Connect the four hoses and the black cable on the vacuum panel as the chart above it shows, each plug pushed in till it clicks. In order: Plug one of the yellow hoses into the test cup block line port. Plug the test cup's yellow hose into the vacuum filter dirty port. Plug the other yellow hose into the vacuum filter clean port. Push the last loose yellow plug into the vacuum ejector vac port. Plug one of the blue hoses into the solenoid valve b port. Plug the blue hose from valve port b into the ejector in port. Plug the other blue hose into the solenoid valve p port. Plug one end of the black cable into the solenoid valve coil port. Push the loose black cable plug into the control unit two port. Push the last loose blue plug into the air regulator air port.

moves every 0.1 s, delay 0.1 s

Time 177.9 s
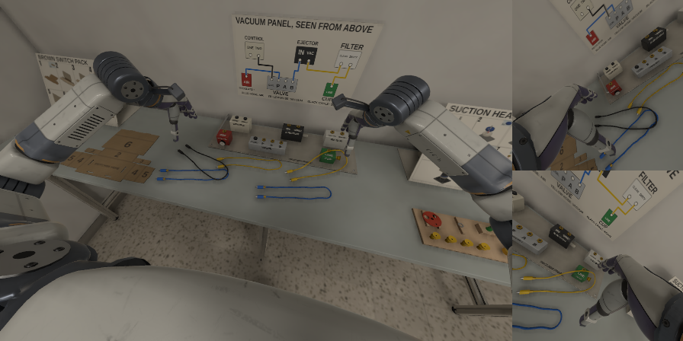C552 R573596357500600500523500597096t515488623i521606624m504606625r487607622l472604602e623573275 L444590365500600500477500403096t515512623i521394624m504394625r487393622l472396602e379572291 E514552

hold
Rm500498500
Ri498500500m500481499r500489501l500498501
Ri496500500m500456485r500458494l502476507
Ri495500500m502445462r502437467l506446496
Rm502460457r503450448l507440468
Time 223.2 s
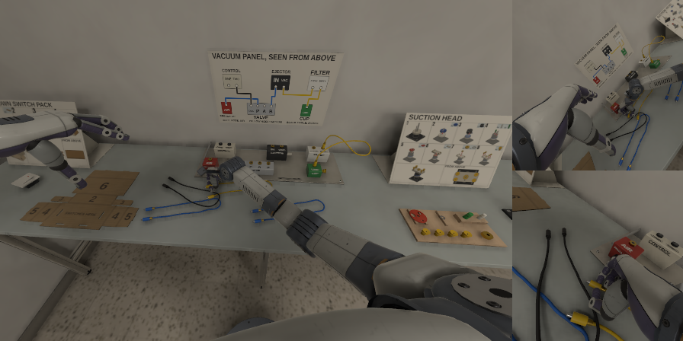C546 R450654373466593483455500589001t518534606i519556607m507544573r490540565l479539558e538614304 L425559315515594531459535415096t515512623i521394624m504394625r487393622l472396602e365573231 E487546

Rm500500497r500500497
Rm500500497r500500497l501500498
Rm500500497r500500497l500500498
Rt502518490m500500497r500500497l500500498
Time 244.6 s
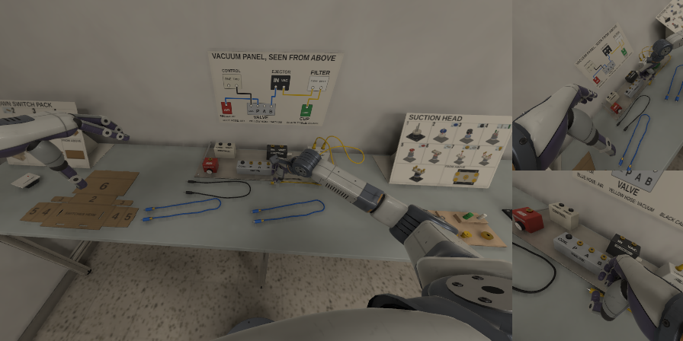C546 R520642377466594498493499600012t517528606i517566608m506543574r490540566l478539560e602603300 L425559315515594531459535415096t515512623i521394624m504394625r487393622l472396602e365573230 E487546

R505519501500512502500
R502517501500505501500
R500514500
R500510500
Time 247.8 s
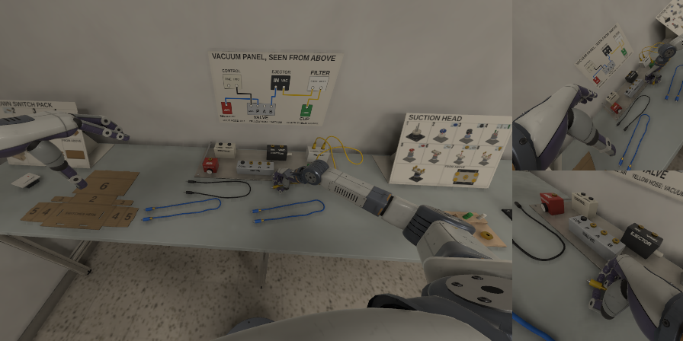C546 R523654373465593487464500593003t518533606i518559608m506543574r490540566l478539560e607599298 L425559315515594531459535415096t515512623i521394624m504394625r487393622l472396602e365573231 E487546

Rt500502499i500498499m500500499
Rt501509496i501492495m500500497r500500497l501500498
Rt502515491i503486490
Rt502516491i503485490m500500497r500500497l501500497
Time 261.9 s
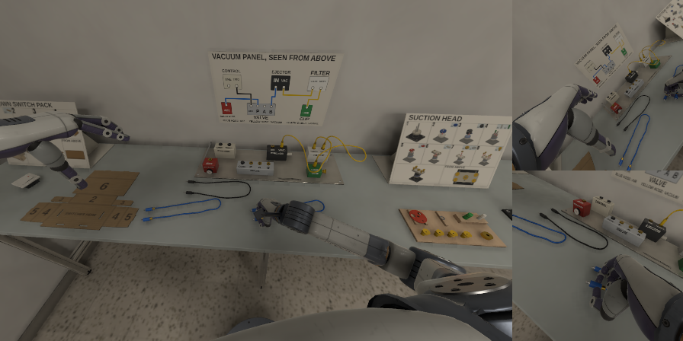C546 R504648332464593493482500598001t518535606i520556608m507544562r490541557l478542551e604615280 L425559315515594531459535415096t515512623i521394624m504394625r487393622l472396602e365573230 E487546

hold
hold
hold
R500491505502499494500t502510495i502491494
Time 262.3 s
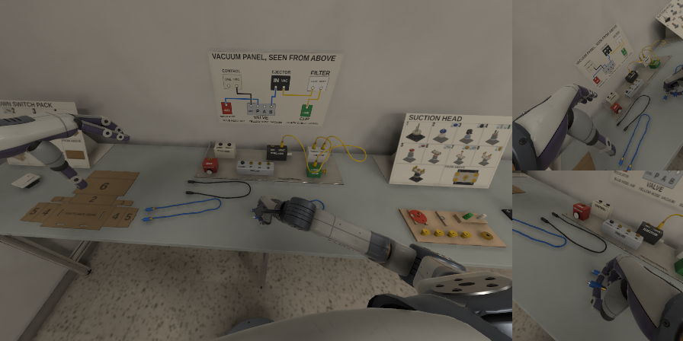C546 R504645332464593493482500598001t518535606i519556608m507545562r490543556l478542551e604615281 L425559315515594531459535415096t515512623i521394624m504394625r487393622l472396602e365573230 E487546

R500481510503497488500i502490494
R499473519505495481500t501513494i502488494
R499473526506494477500t501513494
R500474532507494475500t502515492i502486492
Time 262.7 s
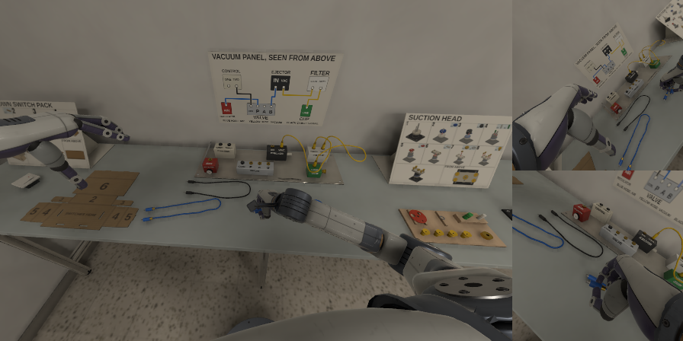C546 R505639336478598496478499598001t518535606i520556607m507545562r490543556l478542551e598614290 L425559315515594531459534415096t515512623i521394624m504394625r487393622l472396602e365573230 E487546

R501477534507494475500i500486491e471480543
R502480536508494475500t502512494i499489493
R502483536509494476500
R502487537510493476500t502513493i500488492
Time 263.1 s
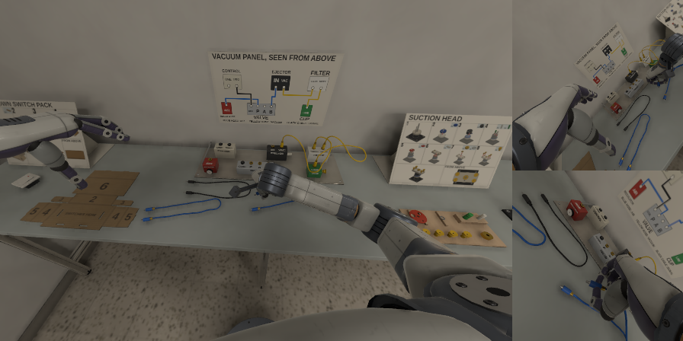C546 R506629350514599507469498595001t518535606i521556608m507545562r490543556l478542551e586606307 L425559315515594531459534415096t515512623i521394624m504394625r487393622l472396602e365573230 E487546

R502490538511493476500
R504493539512494477500t505516491i497487491
R504495540512494477500t504518490i502484490
R505498540513493478500t503520488i504482488
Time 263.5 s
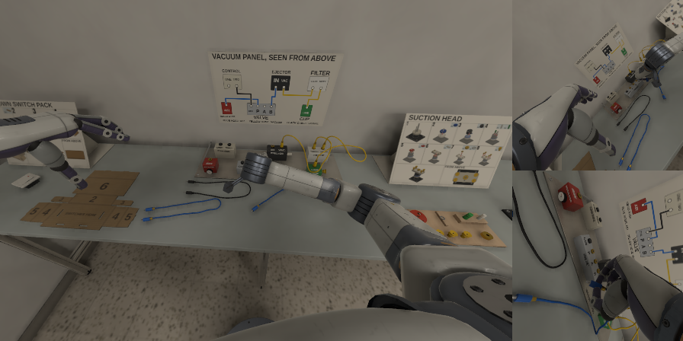C546 R509624369548584527458495591001t518535606i519556608m507545562r490543556l478542551e576597318 L425559315515594531459534415096t515512623i521394624m504394625r487393622l472396602e365573230 E487546

R506501539513493478500t503522486i504480486e490485512
R507505539514493478500t504524484i505478484
R508508538515493479500
R509515536515493479500
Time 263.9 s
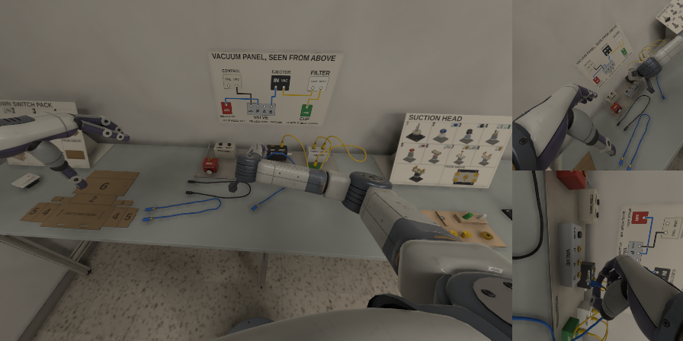C546 R512623384566562543449494586000t519536606i519556608m507545562r490543556l478542551e573593321 L425559315515594531459534415096t515512623i521394624m504394625r487393622l472396602e365573230 E487546

R511519532515494481500
R510520524510496487500
R508518515
R505511506501499499500
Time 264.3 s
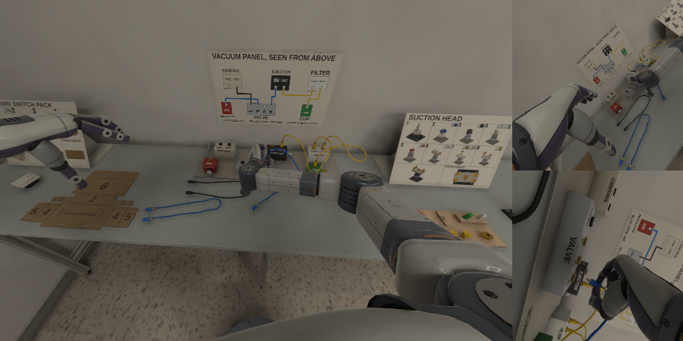C546 R516629399575532558441492580000t520536606i519556608m507545562r490543556l478542551e569594321 L425559315515594531459534415096t515512623i521394624m504394625r487393622l472396602e365573230 E487546

R502505501t502521486i505479485
Rt501517490i504483488r500501499
Rt500513493i503487492m500501499r500501498l500501499
Rt500510495i502489494r500500499
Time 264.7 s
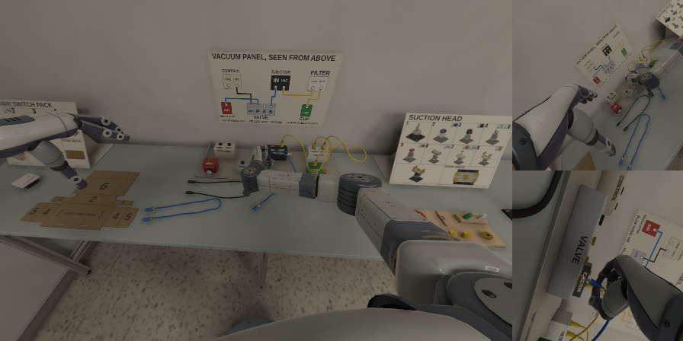C546 R517631400574532559440492580000t520536606i519556608m507545562r490543556l478542551e569594321 L425559315515594531459535415096t515512623i521394624m504394625r487393622l472396602e365573230 E487546

Ri502489493
Rt500510495i502490494m500499501r500500501l500499501
Rt500510495
Rt500509496
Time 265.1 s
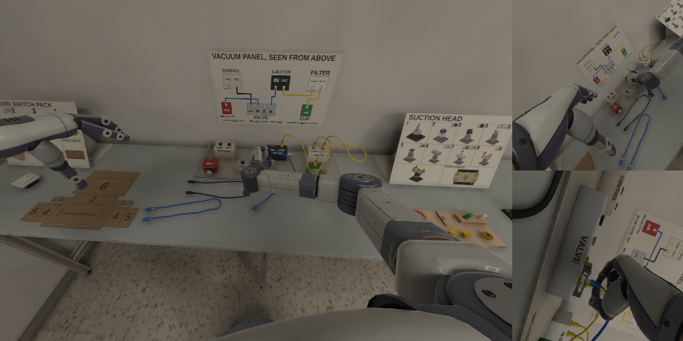C546 R517631400574532559440492580001t519535606i518556608m507545562r490544555l478542550e569594321 L425559315515594531459535415096t515512623i521394624m504394625r487393622l472396602e365573230 E487546

Ri502491494l501500500
hold
Rt500509496
Rt500508496i502491495
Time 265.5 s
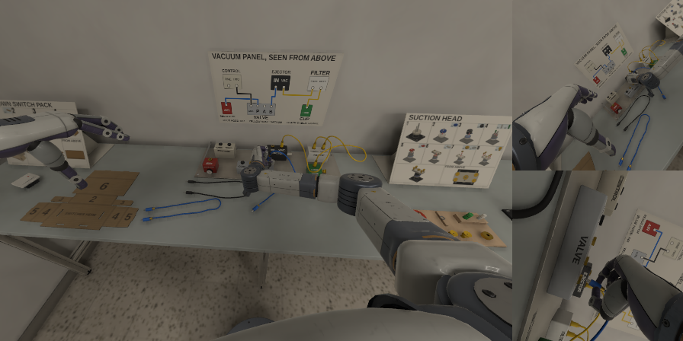C546 R517632400574532559440492580001t519535606i518556608m507545562r490544556l478542551e569594321 L425559315515594531459534415096t515512623i521394624m504394625r487393622l472396602e365573230 E487546

hold
hold
hold
hold
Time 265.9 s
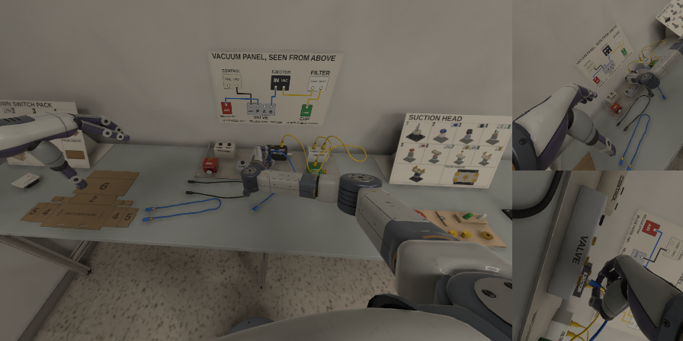C546 R517632400574532559440492580001t519535606i519556608m507545562r490544556l478542550e569594321 L425559315515594531459534415096t515512623i521394624m504394625r487393622l472396602e365573230 E487546

R500501500497500498500
R500502500494499496500
R500502500493499495500
R500502500493500495500e497494504
